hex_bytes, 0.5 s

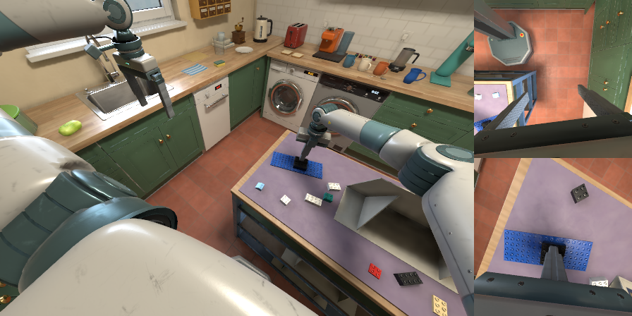R 328 614 501, 0 100 0, 94 0 -34, 0. L -288 325 496, 0 100 0, -86 0 51, 128. Base. Camera 1529, 0 78 63, 100 0 0

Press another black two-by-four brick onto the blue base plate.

7E57FA7F9800800800FFF800800800800800800000800800800
